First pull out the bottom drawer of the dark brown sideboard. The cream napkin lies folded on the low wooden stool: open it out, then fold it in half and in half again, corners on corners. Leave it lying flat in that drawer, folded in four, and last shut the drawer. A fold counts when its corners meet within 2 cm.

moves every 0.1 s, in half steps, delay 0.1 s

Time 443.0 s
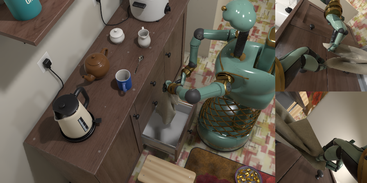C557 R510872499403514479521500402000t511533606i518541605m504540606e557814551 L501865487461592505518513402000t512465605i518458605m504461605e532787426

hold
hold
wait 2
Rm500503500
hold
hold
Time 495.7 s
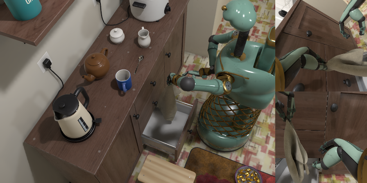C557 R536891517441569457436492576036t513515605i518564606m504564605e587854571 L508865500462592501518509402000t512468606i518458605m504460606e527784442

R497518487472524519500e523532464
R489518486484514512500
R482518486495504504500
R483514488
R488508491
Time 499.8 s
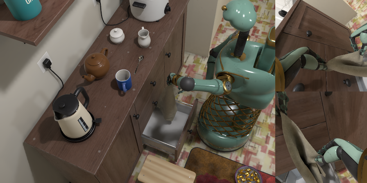C557 R524902507424550458451500587000t513531606i518542606m504544606e586863552 L508865500462592501518509402000t512468606i518458605m504460606e527784442

Rt500506498m500499499
Rt501511496i499493497m500497498
Rt502516495i498490496m500496497
Rt502517495m500495498
hold
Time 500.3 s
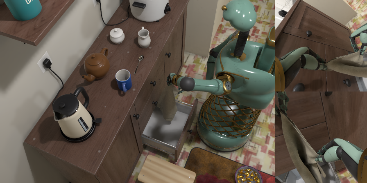C557 R524902507424550458451500587000t511532606i518542606m503542606e586863552 L508865500462592501518509402000t512468606i518458605m504460606e527784442

hold
hold
Ri500489496
hold
hold
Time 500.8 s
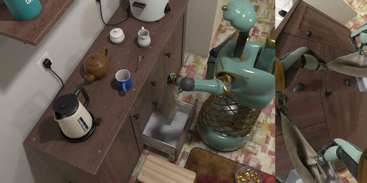C557 R524902507424550458451500587000t511533606i518541605m503543606e586863552 L508865500462592501518509402000t512468606i518458605m504460606e527784442

hold
hold
hold
hold
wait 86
R500496500502498499500 L499498496502496499500
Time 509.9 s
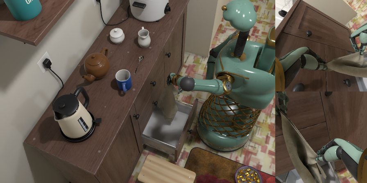C557 R524902507424550458451500587000t511533606i519540605m503543606e586863552 L508865500462592501518509402000t512468606i518458605m504460606e527784442

R498492501506496498500 L495498491503492498500
R497488502509494495500 L493498485506488498500
R494484502511494494500 L492496481508484497500
R493480501514490492500 L487496474511480494500
R492474499518488491500 L484496470512476493500
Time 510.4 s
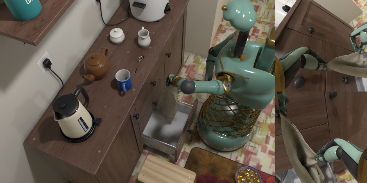C557 R523900507428555458448497585000t511533606i519540605m503543606e584861554 L506865497464593502526512404000t512468606i518458605m504460606e527785438

R490472500520488490500 L485496468514474492500
R489472499520488490500 L485496468514472492500
R489470499518486491500 L485496468512472493500
R489470499518486491500e479480506 L486498470512474493500
R489470499520488490500e480480503 L486498470511474491500
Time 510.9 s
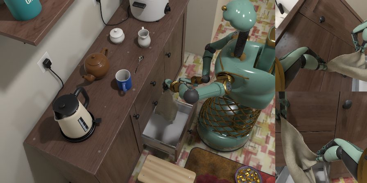C557 R520893507439569461437488577000t511533606i519540605m503543606e577855557 L502864489470595506550521416000t512468606i518458605m504460606e531789427

R488470497520488490500 L486498470511474491500
R486470496518488491500 L488498471512472493500
R486468496518488491500 L488500471512472493500
R488468494520488490500 L488500471512474493500
R486468496520486490500 L489500473514474492500
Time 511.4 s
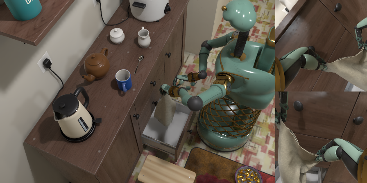C557 R517885507451581469427482566000t511533606i519540605m503543606e571849558 L498864481476597511571525434000t512468606i518458605m504460606e535793419

R486468496520486490500 L489500473514474492500
R487468493518488491500 L489502473512474493500e514522479
R485468491518488491500 L490502475512472493500e512522480
R484468492520488490500 L490502475512472493500
R484466492520488490500 L493502475512474493500
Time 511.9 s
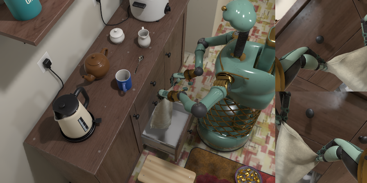C557 R513877505463590479418478553000t511533606i519540605m503543606e564840555 L494865474480596518587526457000t512468606i518458605m504460606e539798412

R485466491518488491500 L491502476512474493500
R485470491515488490500 L494502479511476494500
R488474491514490492500 L495502484509480495500
R492480493511494494500 L497502487506484495500
R493484495508494497500 L500500490505488496500
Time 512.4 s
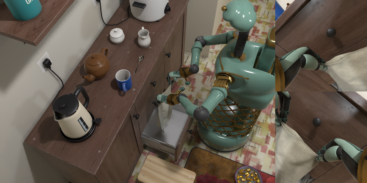C557 R509869503474596491411479540000t511533606i519540605m503543606e560831551 L492866468482595524595523481000t512468606i518458605m504460606e541801409

R496490498504496499500 L501498494503492498500e500494500
R499494498503498500500 L502500496e497490505
L500500497502498499500e497494505
Le498500501
R501498502500500500500 L503498500
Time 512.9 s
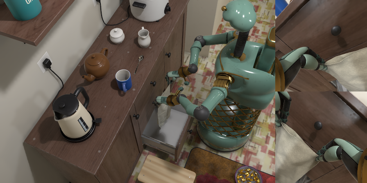C557 R507866502476597495409479537000t511533606i519540605m503543606e558829549 L491866466483595526597521488000t512468606i518458605m504460606e541799410

hold
hold
hold
hold
hold
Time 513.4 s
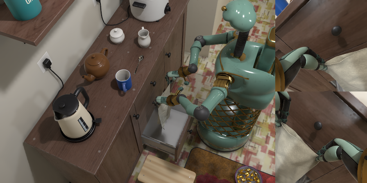C557 R507866502476597495409479537000t511533606i519540605m503543606e558828549 L491866466483595526597521488000t512468606i518458605m504460606e541799410

R503500500
hold
hold
hold
hold
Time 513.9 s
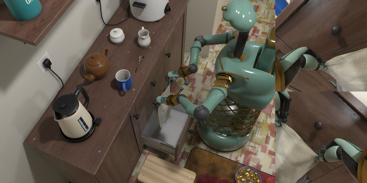C557 R507866502476597495409479537000t511533606i519540605m503543606e558828549 L491866466483595526597521488000t512468606i518458605m504460606e541799410

hold
hold
hold
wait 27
R503506500e502514496 L503506500e498508501
R503522500e502530496 L503520500e498522501
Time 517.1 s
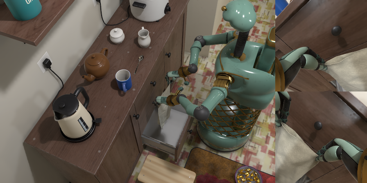C557 R507866502476597495409479537000t511533606i519540605m503543606e558828549 L491866466483595526597521488000t512468606i518458605m504460606e541799410

R501538502e500540497 L503536500e498540501
R501548502e500546497 L502548499e497552500
R501550502e500546497 L502552499e496554498
R503546500e500542497 L503544500e497548500
R503538500e499538498 L503536500e500540500
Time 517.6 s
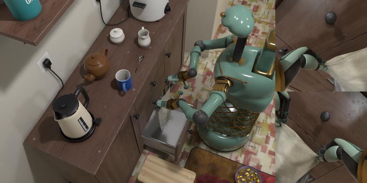C557 R507878502476597495409479537000t511533606i519540605m503543606e559839549 L491878466483595526597521488000t512468606i518458605m504460606e541810410

R503536500e499540498 L503536500e500538500
R503530500e499538498 L501530502e501532502
R501516502e499524498 L500516500e501518502
R501504502 Le500506503
hold
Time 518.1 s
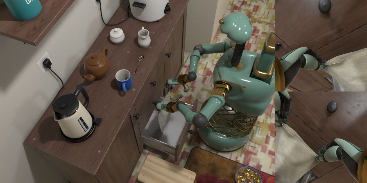C557 R507885502476597495409479537000t511533606i519540605m503543606e559849549 L491885466483595526597521488000t512468606i518458605m504460606e541819410

L504500499
hold
hold
hold
R491500502504498505500 L491500502501494504500
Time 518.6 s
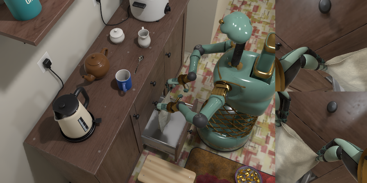C557 R507885502476597495409479537000t511533606i519540605m503543606e559849549 L491885466483595526597521488000t512468606i518458605m504460606e541819410

R478500505505496509500 L477502503501486507500
R463502508504498512500 L462504507500482510500
R454504513504500512500 L454504513500484513500
R456506512504500512500 L457504513500486513500
R465508510503498510500 L466506512500490510500
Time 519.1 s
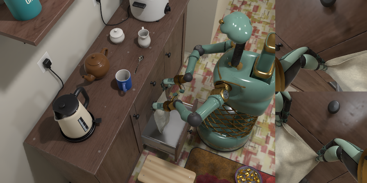C557 R498886504468595498411470534000t511533606i519540605m503543606e558848548 L481886468472593524596529500000t512468606i518458605m504460606e535822414

R478514505501498507500 L478514505501494507500
R490520497 L490520497
R501530492 L501530492
R509538488499500498500 L509538488500502497500
R524542486498500494500 L523542484501508494500
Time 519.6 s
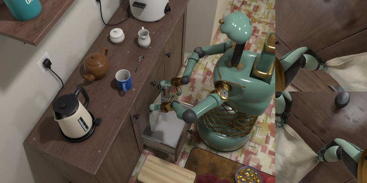C557 R494892504464593499412467533000t511533606i519540605m503543606e558850545 L477892468468592523595532504000t512468606i518459605m504460606e530824419

R539542482495500491500e510530490 L538542480500512490500
R553544476496500488500 L551542475499516486500
R561546474495500484500 L560546470499518483500
R563554473492500481500 L563556470498514478500
R561564474491500476500 L562564472497508474500
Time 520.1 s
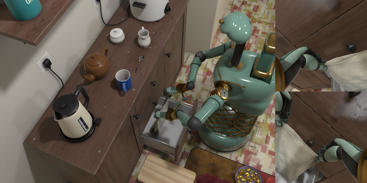C557 R506905498475597495409478535000t511533606i519540605m503543606e561857543 L490905462482595526598520492000t512468606i518459605m504460606e536830412

R557570475490500475500 L559570474497506474500
R553572476491500476500 L554572475497506474500
R548570480493500478500e522536480 L547568478497506477500
R540564483494500482500 L539562482496504482500
R531552488494500487500 L531552488497504487500
